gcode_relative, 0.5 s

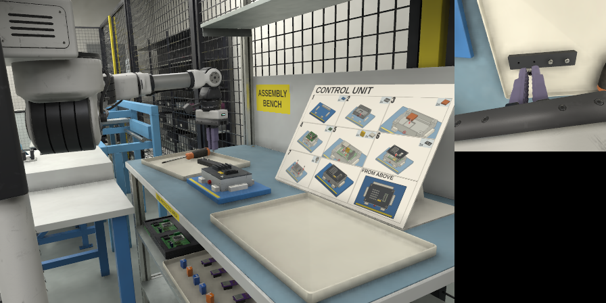R 782 281 928, 0 0 -100, -5 100 0, 8. Base. Camera 48 -628 1145, 65 74 -20, 75 -66 -5

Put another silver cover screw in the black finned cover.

G91 G1 X-22.0 Y-43.5 Z24.1 A0.1 B0.0 C40.2 S0.1
